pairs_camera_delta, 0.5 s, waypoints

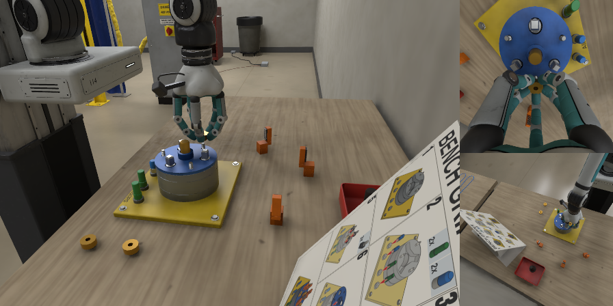R -60 -44 685, 3 90 44, 10 -44 89, 19, tips 0 -18 146, 17 -5 147, 10 14 146, -11 14 146, -18 -5 147. Base. Camera 392, -4 -89 -46

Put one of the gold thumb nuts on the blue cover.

position x=+0 y=+2 z=-1 rotation rx=+0.2 ry=+0.3 rz=+0.2 grip=-15 thumb thumb_x=+0 thumb_y=+15 thumb_z=-8 index index_x=-22 index_y=+5 index_z=-13 middle middle_x=-13 middle_y=-15 middle_z=-11 ring ring_x=+13 ring_y=-15 ring_z=-11 little little_x=+23 little_y=+3 little_z=-13 | base forward=+0 left=+0 turn_left=+0.0
